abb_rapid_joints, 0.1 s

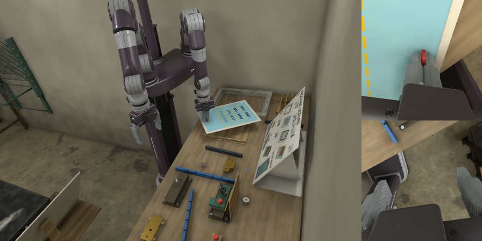R joints 43 21 11 112 0 35 -43, 322 -434 296, 0 0 -100, 0 -100 0, 94. L joints -44 45 27 107 26 0 -20, 286 -29 90, 0 0 -100, -62 -79 0, 5. Torso joints 886. Base. Camera 994 -870 904, -59 55 -59, 75 65 -15
T_ROB_R: MoveAbsJ [43.0,21.4,11.0,112.4,-0.1,35.1,-42.9], vmax, fine, tool0;
T_ROB_R: g_MoveTo 94.0;
T_ROB_L: MoveAbsJ [-43.8,45.3,27.4,107.0,25.9,0.1,-20.1], vmax, fine, tool0;
T_ROB_L: g_MoveTo 5.1;
Set_torso [885.8];
Set_base [0.0,0.0,0.0];

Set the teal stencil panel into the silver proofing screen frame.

T_ROB_L: MoveAbsJ [-42.2,50.4,18.8,110.6,29.5,0.1,-16.4], vmax, fine, tool0;
T_ROB_L: g_MoveTo 0.0;
